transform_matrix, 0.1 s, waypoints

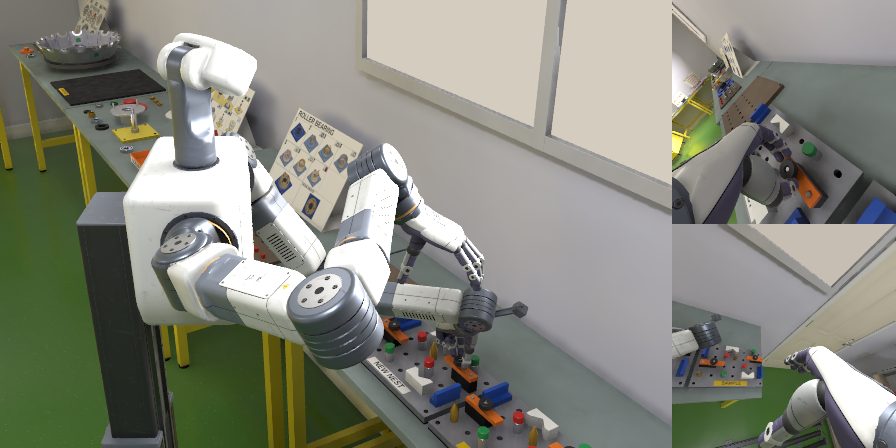R 461 -150 454, 0 0 -100, 100 0 0, 96, tips 15 -12 123, 21 106 124, 4 106 125, -13 107 122, -28 104 102. L 567 166 64, 0 1 -100, 20 -98 -1, 31, tips 15 -23 124, 23 -70 125, 6 -70 125, -10 -40 66, -21 -39 60. Base. Camera 295 -1302 1126, 0 90 -44, 100 0 -1
right matrix: 0.001 1.000 -0.001 0.461 1.000 -0.001 -0.001 -0.150 -0.001 -0.001 -1.000 0.454; gripper: 0.096; thumb: 0.015 -0.012 0.123; index: 0.021 0.106 0.124; middle: 0.004 0.106 0.125; ring: -0.013 0.107 0.122; little: -0.028 0.104 0.102
left matrix: 0.980 0.201 -0.001 0.567 0.201 -0.979 0.013 0.166 0.001 -0.013 -1.000 0.064; gripper: 0.031; thumb: 0.015 -0.023 0.124; index: 0.023 -0.070 0.125; middle: 0.006 -0.070 0.125; ring: -0.010 -0.040 0.066; little: -0.021 -0.039 0.060
base: 0.000 0.000 0.000

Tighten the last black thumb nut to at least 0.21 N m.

right matrix: 0.001 1.000 0.000 0.461 1.000 -0.001 0.000 -0.150 0.000 0.000 -1.000 0.454
left matrix: 0.975 0.221 -0.006 0.566 0.222 -0.975 0.019 0.166 -0.002 -0.020 -1.000 0.064; gripper: 0.026; thumb: 0.015 -0.026 0.124; index: 0.023 -0.067 0.125; middle: 0.006 -0.068 0.125; ring: -0.010 -0.041 0.064
base: 0.000 0.001 0.001
